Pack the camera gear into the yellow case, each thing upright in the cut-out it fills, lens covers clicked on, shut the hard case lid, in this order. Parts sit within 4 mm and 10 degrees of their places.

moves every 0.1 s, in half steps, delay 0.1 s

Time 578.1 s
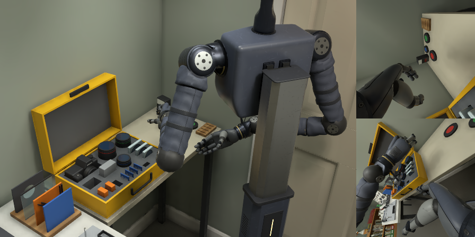C532 R531777652438509422433546559096t515488623i521606624m504606625r487607622l472604602e651743647 L477773705432550553437498422050t515484624i523419625m506419625r490460565l479461559e486738586

L511488605483504480500e436512626
L509490606485504479500e451506627
L509490606483504477500e464498629
L512490606483506477500e475492629
L514490608485506479500
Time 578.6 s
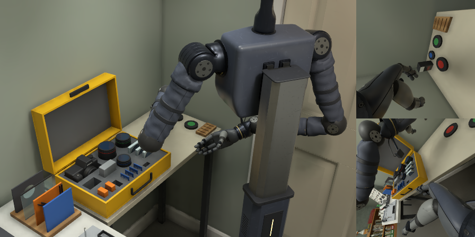C532 R531777652438509422433546559096t515488623i521606624m504606625r487607622l472604602e651743647 L481772733445570545435498424056t515489624i523418626m506418625r490460566l479461559e475739621

L511490608485504479500
L509492606483504480500
L509494606483504480500
L512494603485504479500
L511492588487502482500
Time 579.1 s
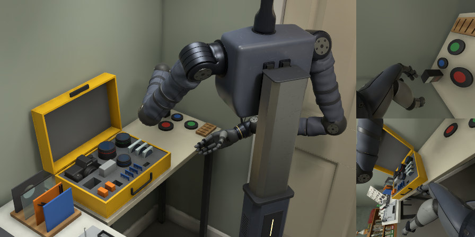C532 R531777652438509422433546558096t515488623i521606624m504606625r487607622l472604602e651743647 L484771762461585535432498427056t515489624i523418626m506418625r490460566l479461559e476731654

L507494569490502484500
L505498548493502490500
L503498531497502494500
L501498513
L499498504
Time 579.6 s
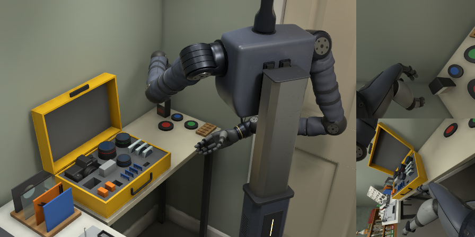C532 R532777652438509422433546558096t515488623i521606624m504606625r487607622l472604602e651743647 L486770776471591528430500428056t515489624i523418626m506418625r490460566l479461559e480723668

L500500500500500500500
hold
hold
R500510500e499510496 L500510500e503512500
R500526500e499526496 L500526500e503528500
R500542500e499540499 L500542500e503542500
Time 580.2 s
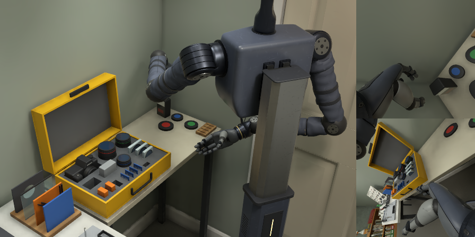C532 R532777652438509422433546558096t515488623i521606624m504606625r487607622l472604602e650744646 L486771777471591529430500429056t515489624i523418626m506418625r490460566l479461559e481723669

R500550500e499544501 L500550500e503546500
R500550500e499544501 L500552500e501544499
R500544500e500542500 L500544500e500542500
R500530500e501540499 L500530500e497540500
R500514500e501524499 L500514500e497524500
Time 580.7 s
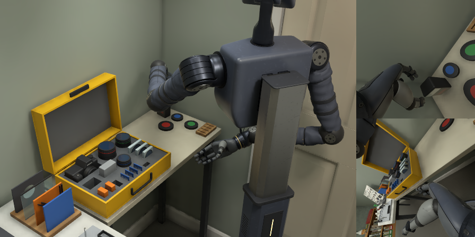C532 R531791652438509422433546558096t515488623i521606624m504606625r487607622l472604602e650757646 L486784777471591528430500428056t515489624i523418626m506418625r490460566l479461559e481737669

hold
L500498500
hold
hold
L501510499500498500500
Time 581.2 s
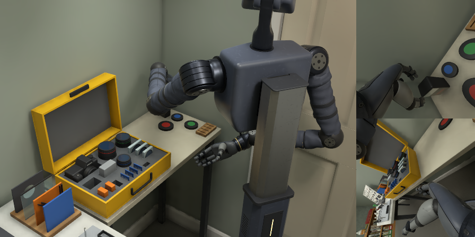C532 R532792652438509422433546558096t515488623i521606624m504606625r487607622l472604602e650758646 L486785777471591529430500429056t515489624i523418626m506418625r490460566l479461559e481738669

L503518500499498499500
L501524501
L501526501
L499532499
L499530499
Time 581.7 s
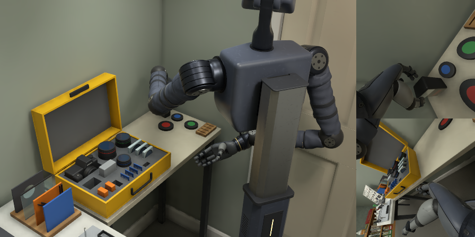C532 R532792652438509422433546558096t515488623i521606624m504606625r487607622l472604602e650758646 L486791777471592528431500428056t515489624i523418626m506418625r490460566l479461559e483738669

L500520500
L501510501
L501504499
hold
hold
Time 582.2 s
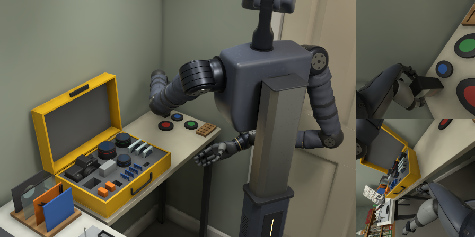C532 R532792652438509422433546558096t515488623i521606624m504606625r487607622l472604602e650758646 L487794777471592528431500428056t515489624i523418626m506418625r490460566l479461559e484738670

hold
L499500501t500495500i500504500m500504500
Lt500487500i500512500m500512500
L500498503t500487500i500512500m500512500
Lt500489500i500513500m500512500
Lt500496499i500503499m500501499
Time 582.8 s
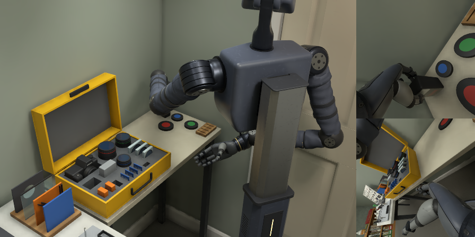C532 R532792652438509422433546558096t515488623i521606624m504606625r487607622l472604602e650758646 L486794777471592528431500428039t515481625i524427626m506427626r490460566l479461559e484738670

L500496500t501484496i499507498m500506497r500500498l500500498
L499480499t502471491i498512496m499511495r500500497
L497454500500498500500t503469490i498515496m499514495l501500497
L491422503500494500500t502469491i498518496m499516495r500500497
L483400503500492500500r500500497l501499497
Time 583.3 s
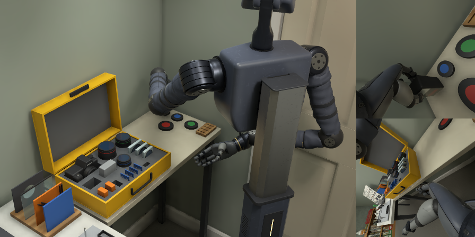C532 R531792652438509422433546558096t515488623i521606624m504606625r487607622l472604602e650758646 L486790777471592527431500428036t516479624i523427626m506428625r490460563l479461557e483738669

L470394501500486500500r500500497
L462402493500480500500t502469490i499517495r500500497l500500498
L456414467500476500500r500500497l500500498
L456426442499472501500
L461442421499472501500
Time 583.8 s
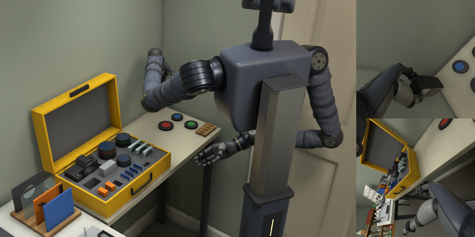C532 R532792652438509422433546558096t515488623i521606624m504606625r487607622l472604602e650758646 L476763773467592522445500417036t516479624i524429626m506428625r491460559l479460553e472735665

L465452411500474500500r499499498l500499499
L468464405500474500500
L468470405500474500500
L468474402497474500500r500498499l500499499
L468476399497474500500
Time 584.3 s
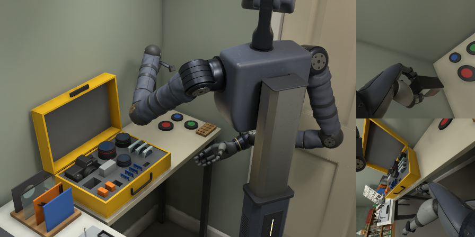C532 R531792652438509422433546558096t515488623i521606624m504606625r487607622l472604602e650758646 L467752748462591514467501406036t516479624i524429626m506428625r490459557l478459552e463740647

L469480398497474500500
L469482398497474500500
L468484399499474501500
L467488401499474501500e488504422
L465490399499472499500e492502421
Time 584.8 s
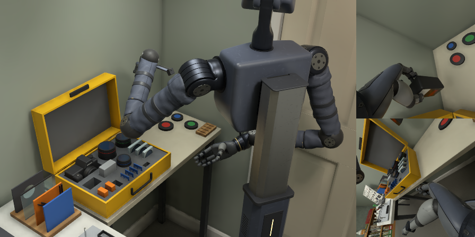C532 R531792652438509422433546558096t515488623i521606624m504606625r487607622l472604602e650758646 L458747721460591504490500400036t515480624i524429626m506428625r490458556l478458551e458741626

L467492398499472499500e492498418
L467494398497472500500
L464496398497472500500
L462498399497472500500
L464502398497470500500
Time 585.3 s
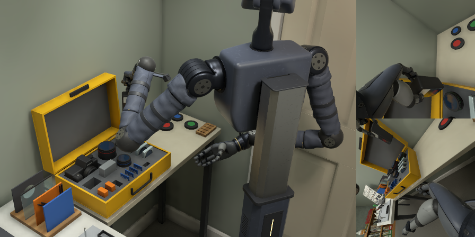C532 R531792652438509422433546558096t515488623i521606624m504606625r487607622l472604602e650758646 L448745694461592494516500401036t515480624i524429626m506428625r490458556l478458551e457739603

L464504398499470501500
L462506399499470501500
L461508401497470500500
L460512399497470500500
L460516399497470500500
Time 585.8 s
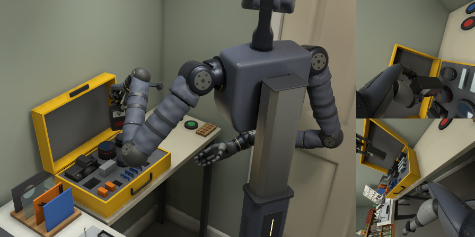C532 R531792652438509422433546558096t515488623i521606624m504606625r487607622l472604602e650758646 L440746669463592484540500408036t515480624i524429626m506428625r490458556l478458551e465739584

L460520399497470500500
L461522401499470501500
L460528402499470501500
L461534406497470500500
L462540408497470500500
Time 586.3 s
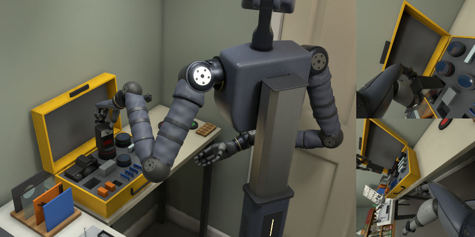C532 R531792652438509422433546558096t515488623i521606624m504606625r487607622l472604602e650758646 L429752643469592475563500422036t515480624i524429626m506428625r490458556l478458551e484741568

L464552415499472501500
L468560425499476501500
L479562445499484501500
L487556465499490501500
L493542484500494500500
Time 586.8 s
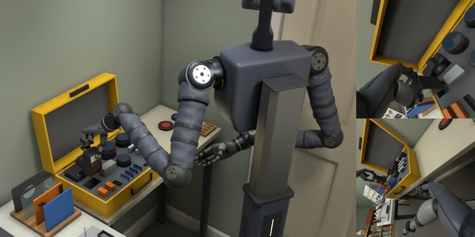C532 R531792652438509422433546558096t515488623i521606624m504606625r487607622l472604602e650758646 L420768620476591467580499440036t515480624i524429626m506428625r490458556l478458551e502743563

L499526496
L500514500
Lt501468490r500499500
hold
L501498501
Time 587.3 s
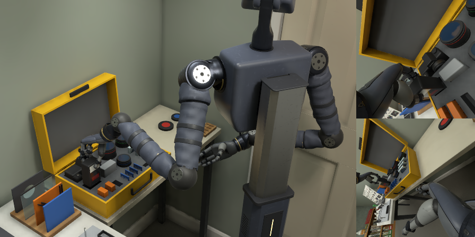C532 R531792652438509422433546558096t515488623i521606624m504606625r487607622l472604602e650758646 L419773619477591467581499441036t515480624i524429625m506428625r490457556l478458551e504743563

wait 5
L503496500
hold
hold
hold
L500498500501500501500
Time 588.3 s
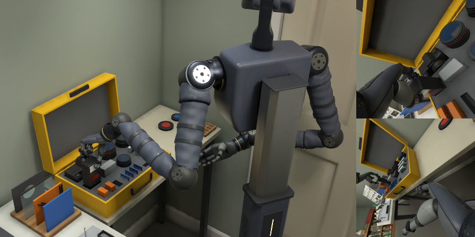C532 R531792652438509422433546558096t515488623i521606624m504606625r487607622l472604602e650758646 L420773619477591467581499441036t514479624i524429625m506428625r490457556l478458551e504743563

L500500500503498503500
L499504499
L500508500
L500510500
L501510501
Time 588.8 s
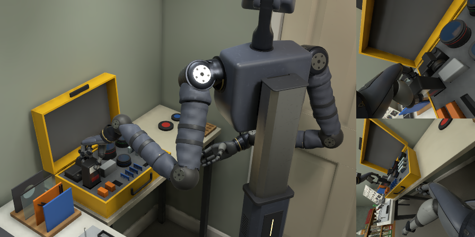C532 R531792652438509422433546558096t515488623i521606624m504606625r487607622l472604602e650758646 L419775619476592468581501442036t514479624i524429625m506428625r490457556l478458551e505744564

L501508501t503468490m500515495
L503508500
L501510499
L500510500
L501510501
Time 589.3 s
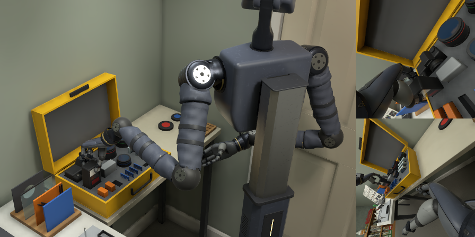C532 R531792652438509422433546558096t515488623i521606624m504606625r487607622l472604602e650758646 L419778619476592468581501442036t515479624i524429625m507428625r490457556l478458551e507745564

L501510501
L501510499
L500508500
L500508500
L501508501t504468490i497516496
